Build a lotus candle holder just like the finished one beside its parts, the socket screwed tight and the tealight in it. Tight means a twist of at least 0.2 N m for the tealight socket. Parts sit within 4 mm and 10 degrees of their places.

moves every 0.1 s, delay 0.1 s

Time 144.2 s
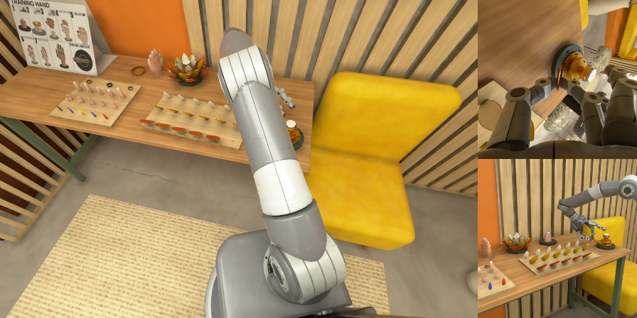C556 R528651408549574455556433451000t500488675i530595676m500508678r470596676e502569346 E490556

R501504496
R501504496
R500505498
R501505499
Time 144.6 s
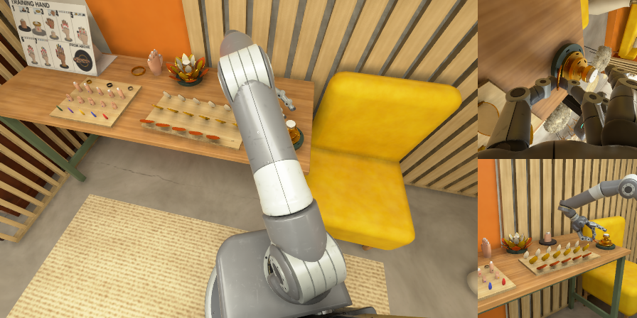C556 R528653407549574455556433451000t500488675i530595676m500508678r470596676e502568346 E490556

R501505499
R501504499
hold
R501503499
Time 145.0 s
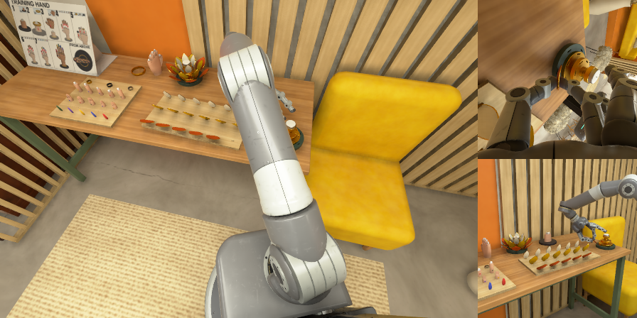C556 R529654407549574455556433451000t500489675i530595676m500508678r470596676e502569346 E490556

hold
hold
R501502499t500504499m500492497
R501501499t500500501m500499500
Rt500498500m500501500
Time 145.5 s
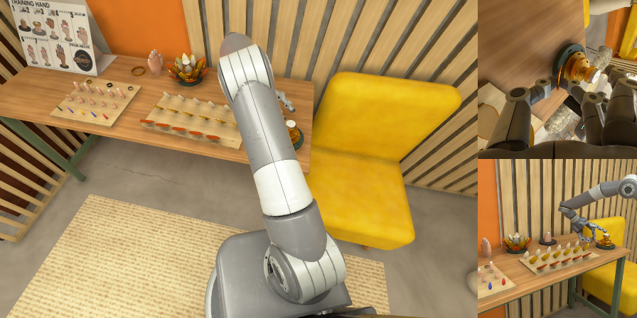C556 R528654407549575455556433451000t500488675i530595676m500509678r470596676e502569346 E490556

Rt500497500m500503500
Rt500496499m500504499
Rt500493500i500508496m500508500r500508496
Ri500519490r500517491
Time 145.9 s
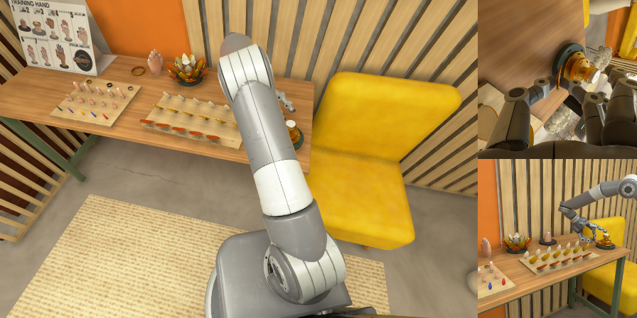C556 R529654407549574455556433451004t500485675i530595676m500512678r470596676e502569346 E490556

Ri500520489r500519489
Ri500519488r500515490
R499499502i500512490r500510492
R494493505i500508493r500509492
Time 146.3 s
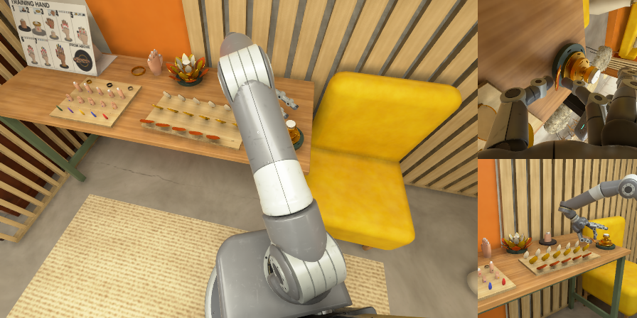C556 R529654407549574455556433451015t500480676i530618663m500518678r470615665e502569346 E490556

R490486508i500505496r500508494
R487482509500498500500
R483481505500493500500i500501499
R474483492499482499500
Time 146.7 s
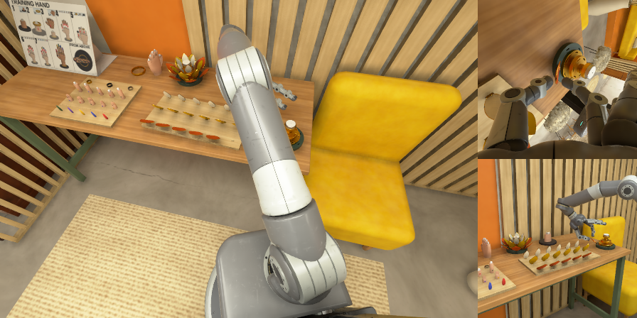C556 R524647410550575456557433452015t500480676i530624657m500518678r470624658e500569345 E490556

R467486479499472498500r500501499
R463490471500466497500i500501499
R463494468500464497500
R463498467499463498500e497458447
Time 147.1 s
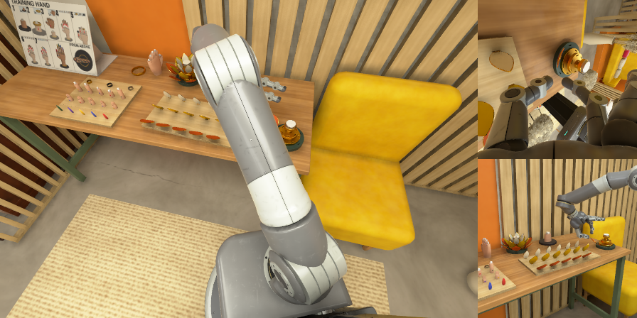C556 R510641401566573481570431481015t500480676i530624657m500518678r470624657e491551325 E490556

R463500466500463498500e504462449
R464501466501463497500
R464502466501463497500
R465504466501464498500
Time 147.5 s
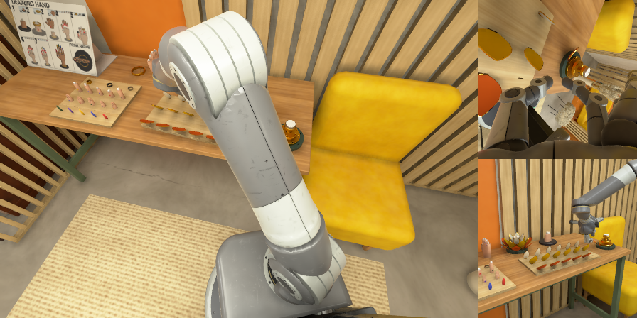C556 R494641387568570522566428521015t500480676i530624657m500518678r470625657e494536303 E490556

R467505467501464499500
R468506468501464499500
R469506469501465499500
R472507473502466499500
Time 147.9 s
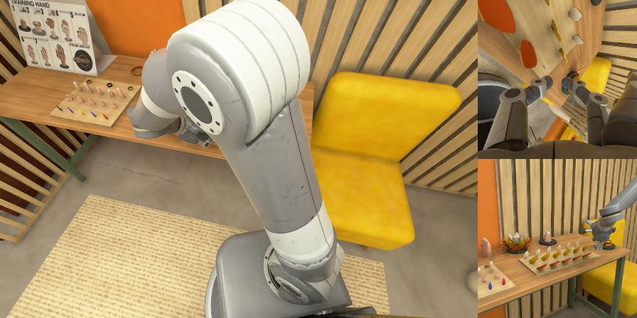C556 R478642374548567557543426552015t500480676i530624657m500518678r470625657e502528288 E490556

R477509479502471500500
R486510490501480500500
R493511501500488500500
R499510507
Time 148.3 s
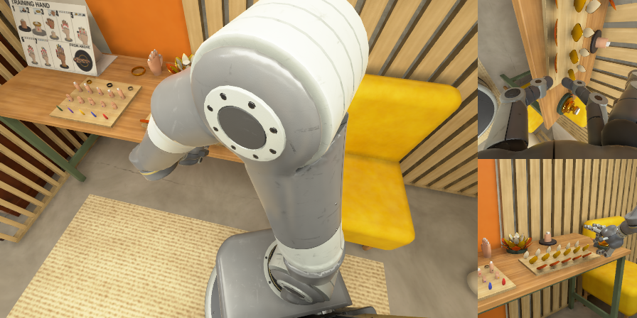C556 R469646367523565572519424562015t500480676i530624657m500518678r470625657e506526283 E490556

R502508507500499501500
R501505504
hold
hold
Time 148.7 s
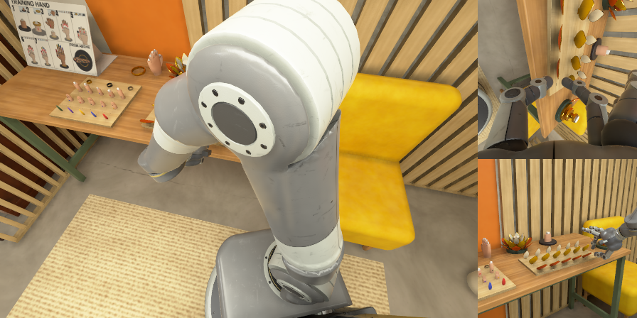C556 R469648369521565573518424563015t500480676i530624657m500518678r470625657e505527285 E490556

R502507506
R504513513500499501500
R505515516
R505514515t500504500m500496500
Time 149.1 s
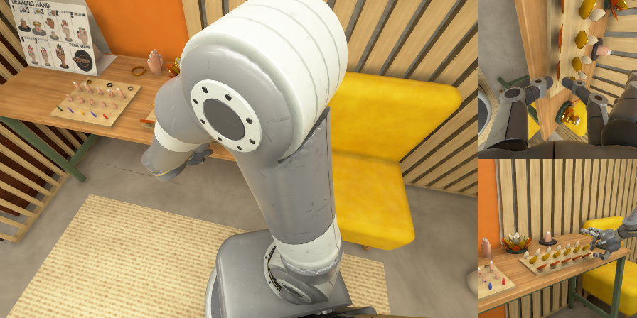C556 R470652373520566573518425563015t500480676i530624657m500518678r470625657e503528288 E490556

R504513514t500505500m500495500
R503512512m500495500
R502507506t500505500m500495500
Rt500505500m500495500
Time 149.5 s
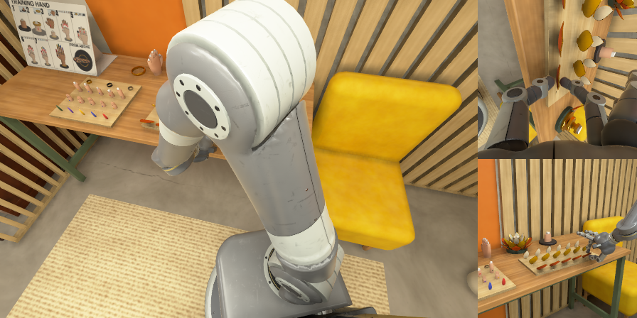C556 R472657378520566573518425563006t500484676i530624657m500514678r470625657e499530292 E490556

Rt500505500m500495500
Rt500505500m500495500
Rt500501499m500497498
Rt500504498i500496504m500491496r500496504
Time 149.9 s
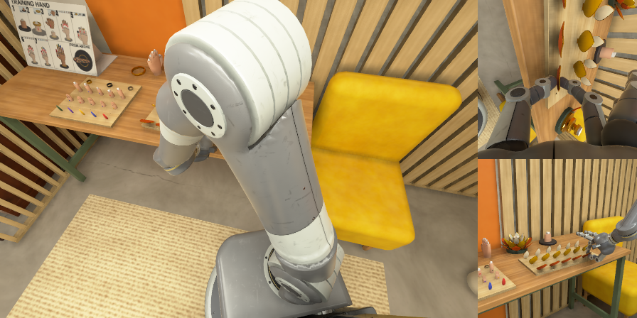C556 R472657378520566573518424563000t500488676i530624657m500510679r470625657e499530292 E490556

R501500500t500508496i500493506m500486493r500493506
R502491500500501500500t500509496i500493506r500493506
R506482501501504500500t500509496i500492506m500486494r500492506
R522481503501515500500i500492506r500492506
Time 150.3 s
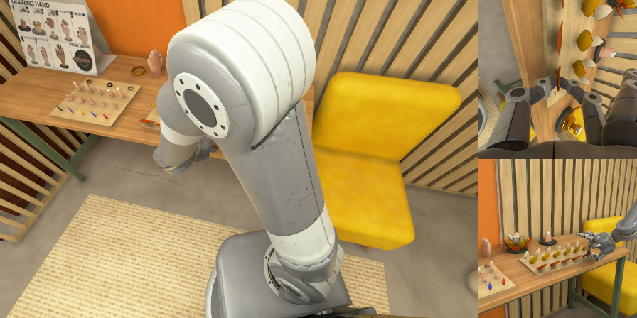C556 R473654378521565573519424562000t500488675i530618662m500508678r470618662e502529290 E490556

R540485504500526499500i500492506r500492506
R551490505500533499500i500492505r500492505
R557493506500536499500i500492505r500492505
R559496507500537499500t500509496i500492505r500492505
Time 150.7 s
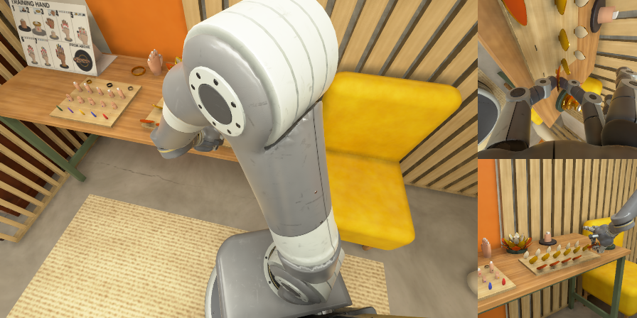C556 R491647380548565559542424549000t500488675i530608669m500508678r470609669e502529293 E490556

R558498507500536498500i500492505r500492505
R554502506500533498500r500493504
R545507506500527499500
R529512505500516499500
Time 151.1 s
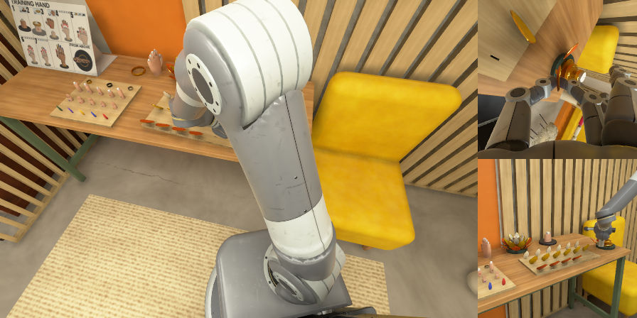C556 R516647382572564527560423522000t500488675i530600674m500508678r470600674e500534304 E490556

R514514503
R505510501r500498501
hold
hold
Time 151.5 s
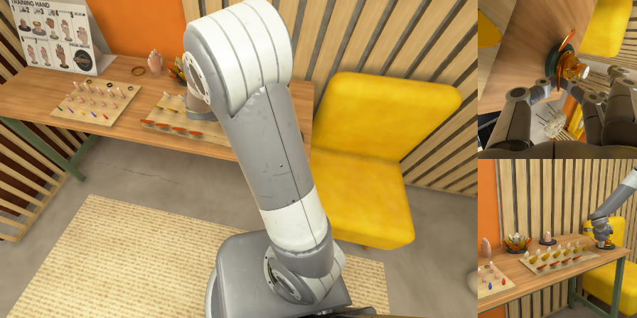C556 R522651383574564520561423517000t500488675i530599675m500508678r470598675e498536307 E490556

hold
hold
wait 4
R498502499499500504500
R496504498499500507500
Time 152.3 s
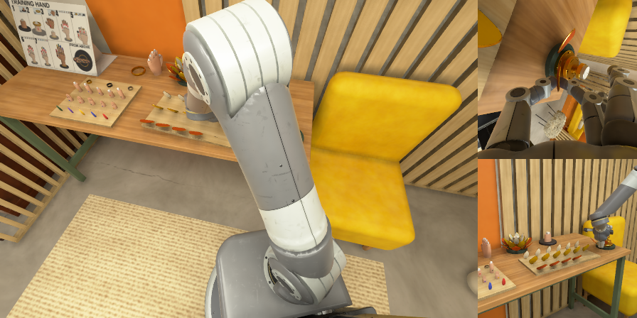C556 R522651383573565520563424517000t500488675i530599675m500508678r470597676e500536307 E490556

R499505498499500505500
R502505499500499502500
R503504499
R504504499500500501500
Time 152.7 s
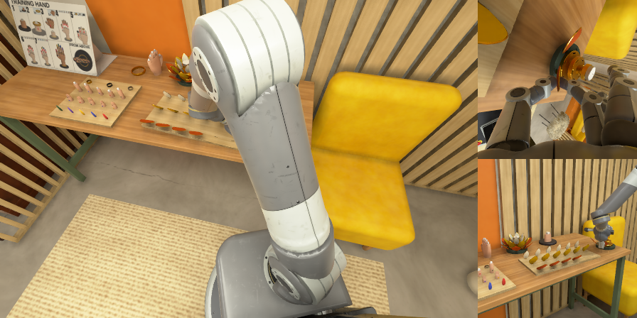C556 R522653383570569521566427518000t500488675i530599675m500508678r470597676e501535306 E490556

R502505500
R501505500
R501505500
R501504500
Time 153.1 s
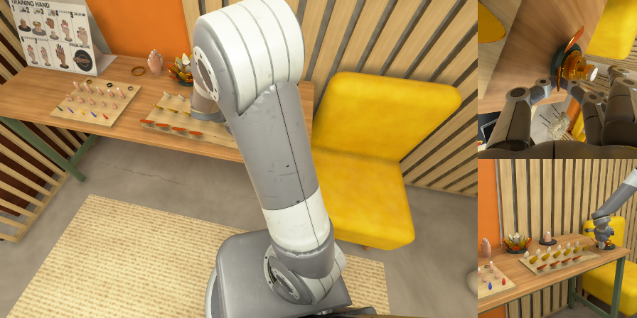C556 R523654383569569520567428518000t500488675i530599675m500508678r470597676e501535307 E490556

hold
R501502500
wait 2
Rt500505498m500493497
R501501500t500500501m500499500
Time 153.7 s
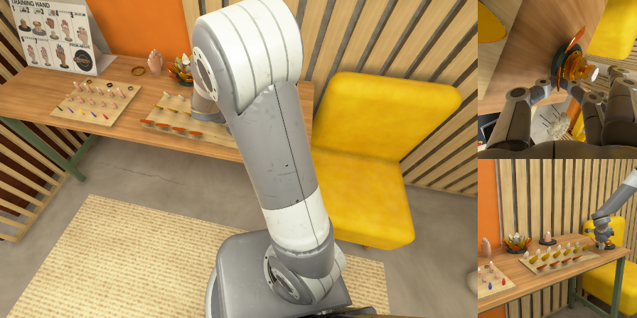C556 R523655383569569521567428518000t500488675i530599675m500508678r470597676e501535307 E490556

Rt500498500m500501500
Rt500497500m500503500
Rt500496499m500504499
Rt500492500i500507496m500508500r500508496
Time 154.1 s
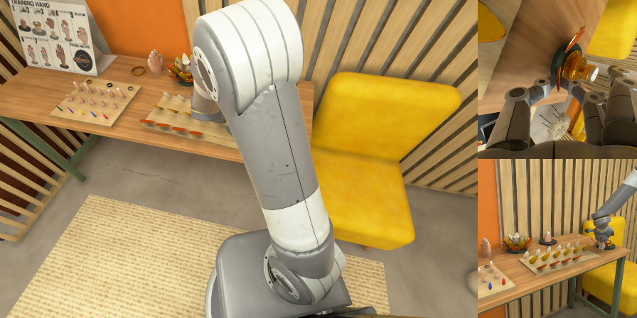C556 R523655382569569520567428518002t500486675i530599675m500511678r470597676e501535307 E490556

Ri500514491r500516491
Rt500496501i500514491r500520487
Ri500514490r500516488
R499500500i500513490r500510492
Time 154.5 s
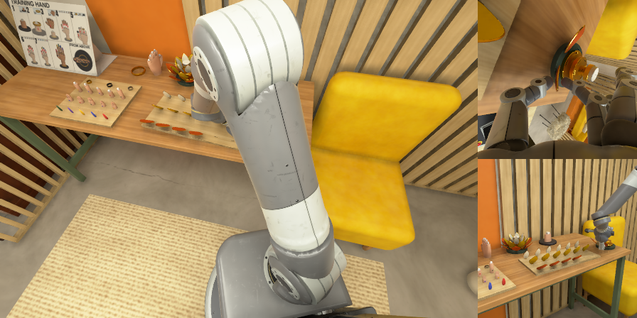C556 R523655382569569520567428518015t500480676i530614666m500518678r470614666e501535307 E490556

R493494498i500510492r500508493
R486488496r500508493
R482484495499499499500i500503497r500505496
R477485495498497499500r500503497
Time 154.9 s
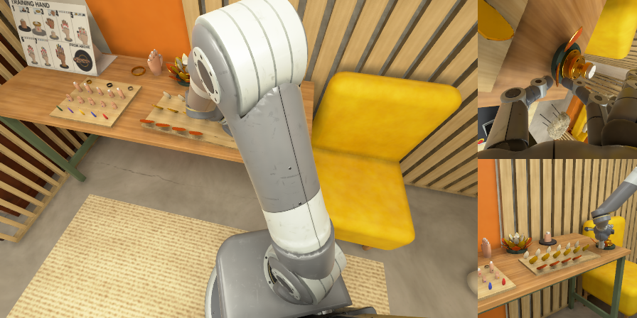C556 R518650381569569521566428519015t500480676i530623658m500518678r470619662e501534304 E490556

R466488494493489499500r500505496
R455492492488481499500
R448495492487476499500r500503497
R445497491489473499500
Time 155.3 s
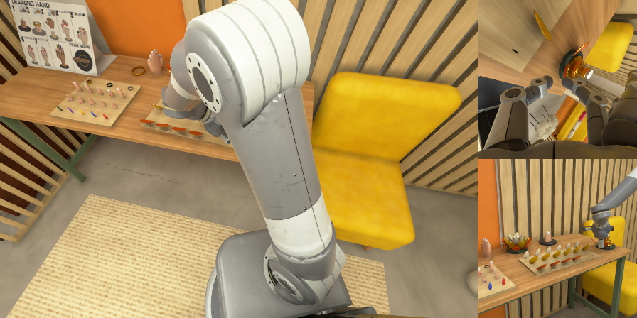C556 R499645378564572528557432546015t500480676i530624657m500518678r470624658e500532299 E490556

R444498490493473500500
R443498490497474501500
R444499490501474503500
R445500489506475504500
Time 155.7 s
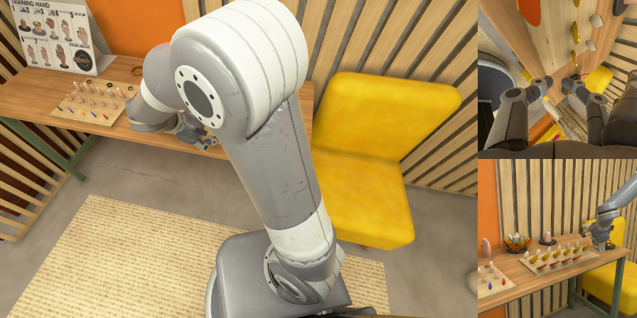C556 R473644374548574547533435569015t500480676i530624657m500518678r470624657e499531293 E490556

R448502490510478506500
R453504492513480507500
R468507498511486506500
R483510504508492505500
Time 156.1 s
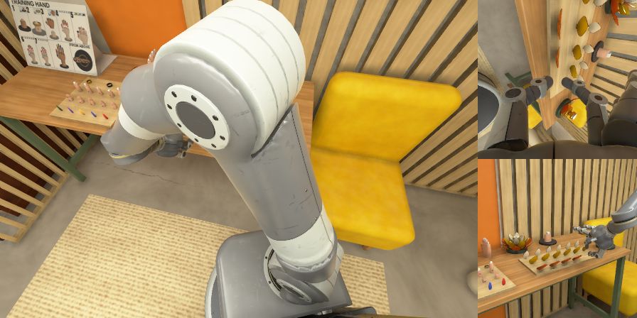C556 R453645371525567569518426565015t500480676i530624657m500518678r470625657e497530289 E490556

R495511509504496503500
R502509508
R503506505
hold
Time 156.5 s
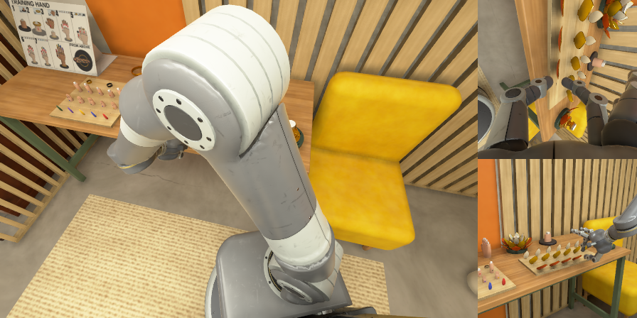C556 R451648374521566572518424563015t500480676i530624657m500518678r470625657e494532290 E490556

hold
hold
hold
R503506507
R506512513500500501500
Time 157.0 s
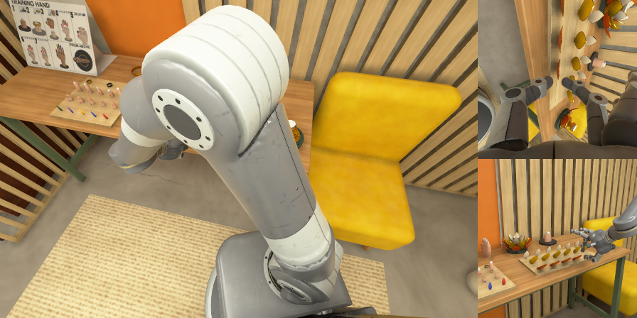C556 R452649375521565573518424563015t500480676i530624657m500518678r470625657e494532291 E490556

R507515516
R506515516t500505500m500496500
R504514515t500506500m500495500
R504512512t500506500m500495500
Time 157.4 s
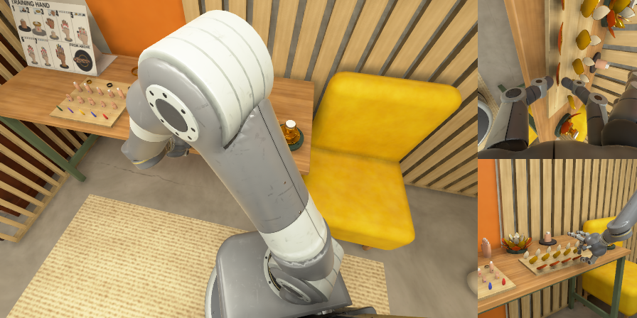C556 R454655382521566572519425563009t500483676i530624657m500516678r470625657e491535295 E490556

R503507506t500506500m500495500
Rt500506500m500495500
Rt500505500m500495500
Rt500501499m500499499
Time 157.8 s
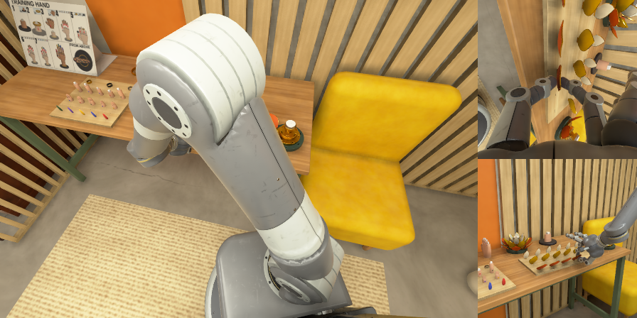C556 R455657384521566572519425563000t500488677i530624657m500511679r470625657e490536296 E490556

Rt500504498i500498502m500494497r500498502
Rt500507496i500493505m500488494r500494505
R500499500t500510495i500493506m500485493r500493506
R500490500t500509496i500492506m500486494r500492506
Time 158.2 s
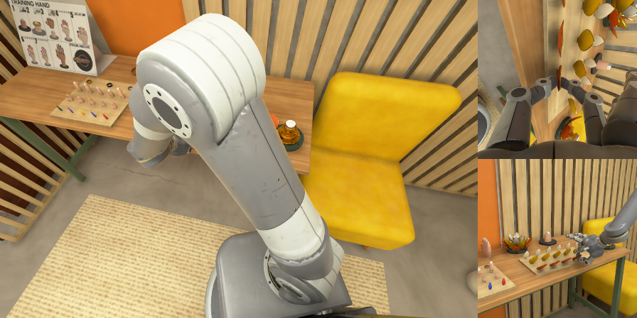C556 R455656384521566572519425563000t500489676i530619661m500510677r470620661e490535296 E490556

R500477501i500492506r500492506
R501464505500499499500i500492506r500492506
R504456511500498498500i500492505r500492505
R510452520498496497500i500492505r500492505
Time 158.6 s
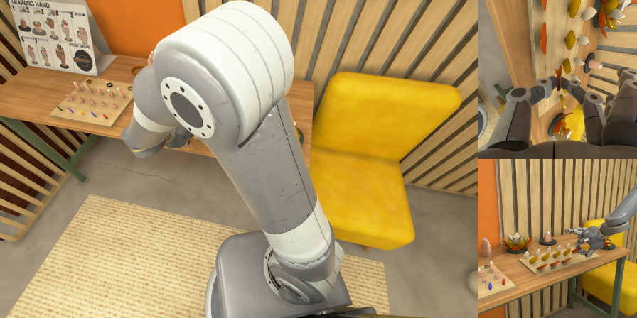C556 R455642386520565573516424563000t500490675i530610668m500509677r470611668e499530292 E490556

R517453529497493495500i500492505r500492505
R528460533497490494500i500492505r500492505
R538467533496488493500i500492504r500492505
R547474529496486492500i500493504r500492504
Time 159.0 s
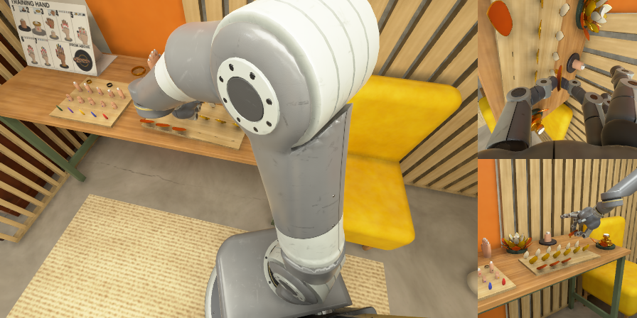C556 R467623400516568572500427569000t500490675i530601674m500509677r470601673e513525288 E490556

R552480524496484492500
R553486516496484494500i500496502
R552490511497486496500
R547493506498488497500i500499500r500498501
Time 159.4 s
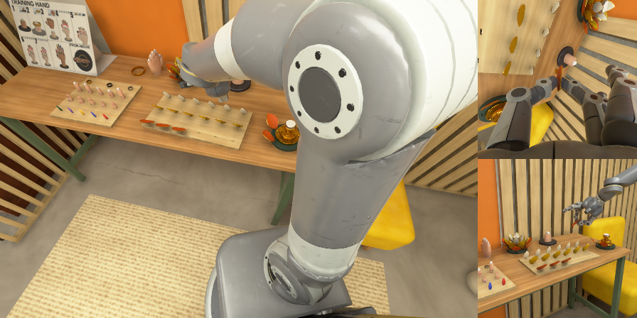C556 R490616408506571570477432570000t500490675i530595676m500509677r470596676e525522281 E490556

R540496502498489498500
R536498500498490498500
R531499499498492499500
R528500498498493500500
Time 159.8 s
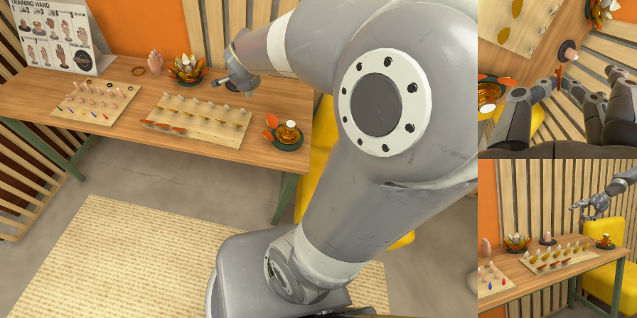C556 R506614409497573569464435567000t500490675i530595676m500509677r470594677e531522275 E490556

R526500497499493500500
R526500496499494500500
R526501495499494501500
R527501494499493501500
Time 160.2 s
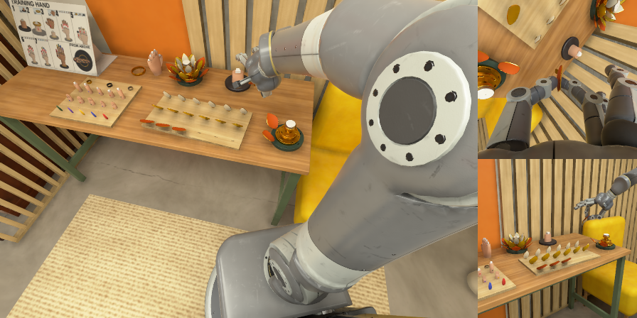C556 R518614407490574567459436564000t500490675i530595676m500509677r470594677e535521272 E490556

R527501493499493501500
R529502491499493502500e516501492
R531503490500492503500
R534504487500491503500
